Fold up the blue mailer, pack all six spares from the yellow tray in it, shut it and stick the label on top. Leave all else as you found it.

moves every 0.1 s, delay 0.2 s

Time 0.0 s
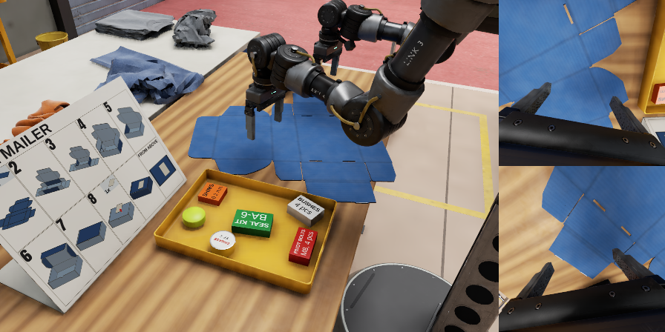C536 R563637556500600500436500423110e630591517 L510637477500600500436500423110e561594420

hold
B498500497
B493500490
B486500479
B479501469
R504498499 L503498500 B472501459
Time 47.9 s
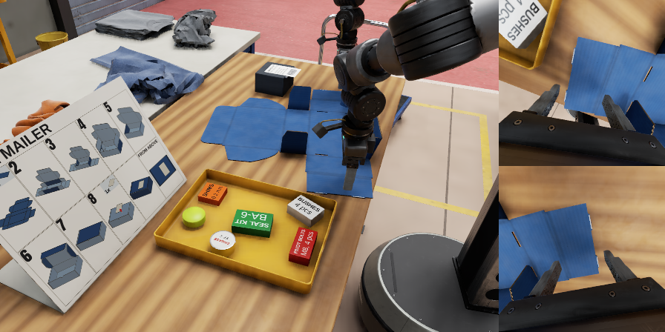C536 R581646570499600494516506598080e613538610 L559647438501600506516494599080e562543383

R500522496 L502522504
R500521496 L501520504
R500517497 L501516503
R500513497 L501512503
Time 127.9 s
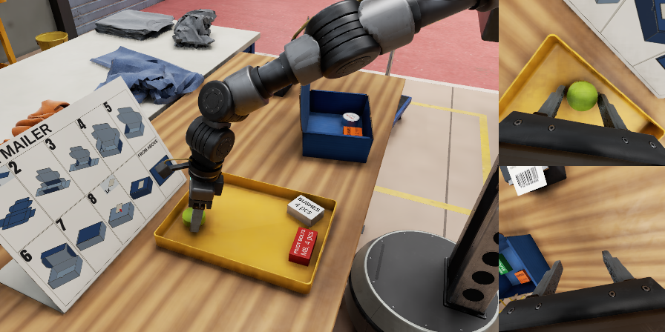C536 R587628580484597484538521590074e637532630 L467655409477597498491500600055e537553411

L500499500500500500490
L500490500500500500490
L500480500500500500490
L500467500
L500460500
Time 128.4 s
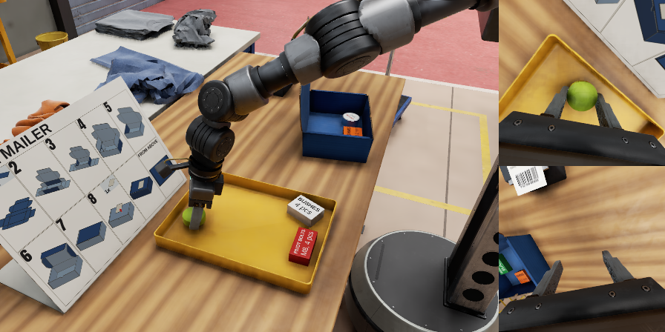C536 R586628580484597484538521590074e637532630 L467652409477597498491500600050e537550408

L500463499
L500472500
L500484500
hold
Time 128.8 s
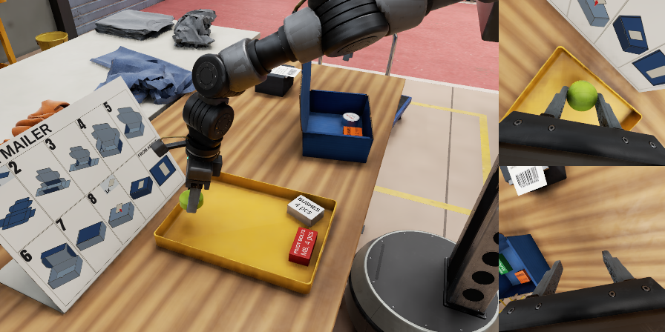C536 R587628580484597484538521590074e637532630 L467640409477597498492500600050e536540401

hold
hold
L515494507500501500500
L532487514500502500500
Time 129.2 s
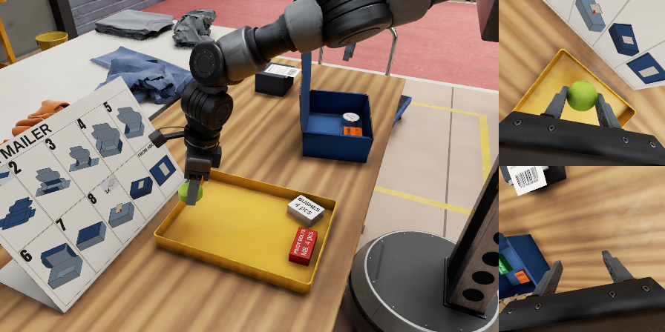C536 R586628580484597484538521590074e637532630 L467636409478597498491500600049e536537399

L548479521500503500500e512470460
L558476524500504499500e514472463
L564473527500504499500
L564473529500505499500
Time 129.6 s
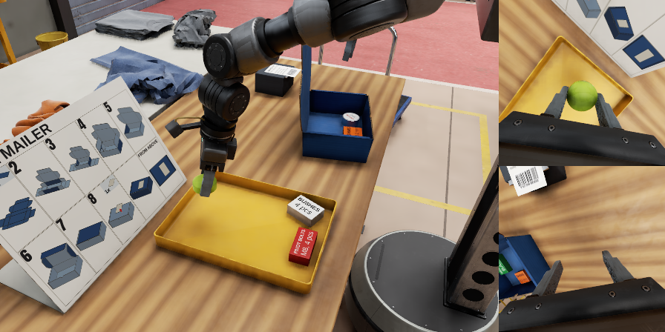C536 R586628580484597484538521590074e637532630 L477632414477597498494500600050e538530389

L564475530500505499500
L563478530500505499500
L563482532500504499500e497490505
L562487535500504499500e491491517
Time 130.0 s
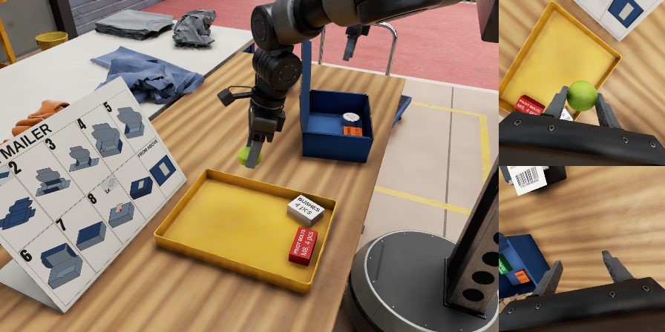C536 R587628580484597484538521590074e637532630 L505620426477597500501500600049e544521378

L561493539500505499500e483495532
L559498543500505499500
L556505546500505499500
L553510549500504499500
